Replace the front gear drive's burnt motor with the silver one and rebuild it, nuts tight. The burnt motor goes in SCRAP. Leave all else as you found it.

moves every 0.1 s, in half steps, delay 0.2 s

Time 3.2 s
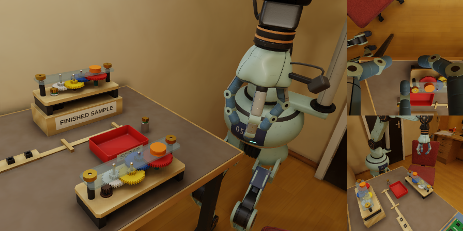C529 R540565360500600500403500476047t500468646i527516646m473516646e571496442

R500460500e500462500
R500454500e500460500
R498448499e500458500
R498448499e500456500
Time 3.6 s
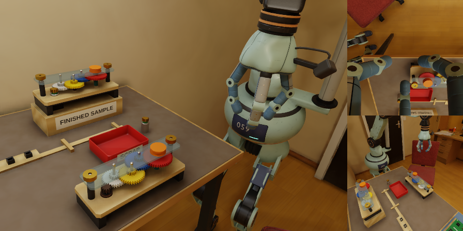C529 R540557360500600500403500476047t500468646i527516646m473516646e571490442

R498456499e500456500
R500456500e500454500
R500456500e500454500
R498456499e500452500
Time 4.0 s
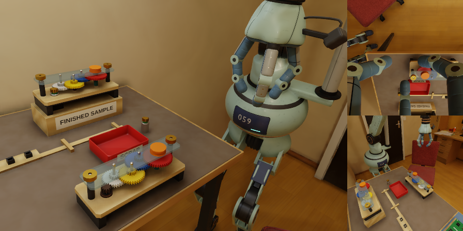C529 R540547360500600500403500476047t500468646i527516646m473516646e571481442

R498456499e500450500
R500454497e500446500
R501454498e500444500
R500456500e500442503
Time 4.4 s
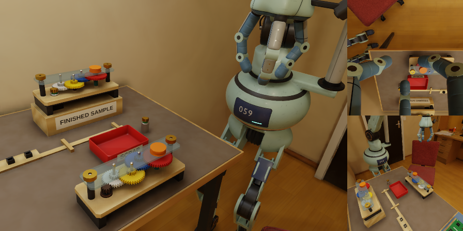C529 R540536360500600500403500476047t500468646i527516646m473516646e571471441

R499464502e499442502
R500474500e498442499
R502488501e500460500
R502502501
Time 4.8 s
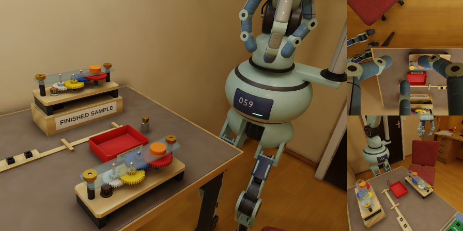C529 R540528360500600500403500476047t500468646i527516646m473516646e571458441

hold
hold
hold
hold
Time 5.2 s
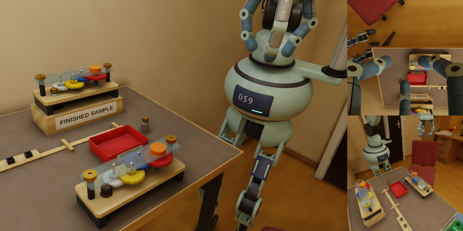C529 R540528360500600500403500476047t500468646i527516646m473516646e571453441

B501499500
B504495500
B507488500
B511481500
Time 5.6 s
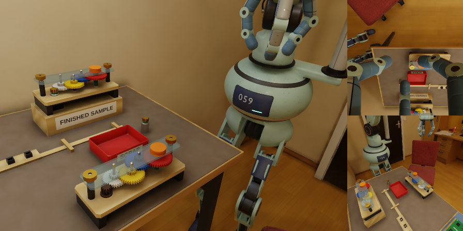C529 R540527360500600500403500476047t500468646i527516646m473516646e571453441

B516476500
B519471500
B520468501
B521467501
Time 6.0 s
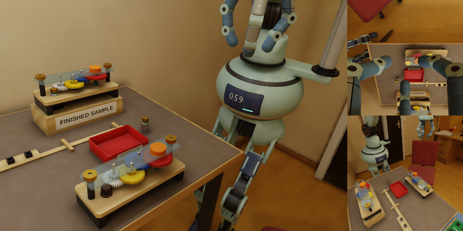C529 R530527361500600500403500476047t500468646i527516646m473516646e562453442

B522466500
B521466500
B520468500
B518472500
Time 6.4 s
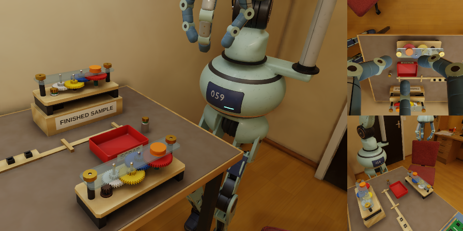C529 R513527362500600500403500476047t500468646i527516646m473516646e545453443

B515477500
B511483500
B507488500
B503494500
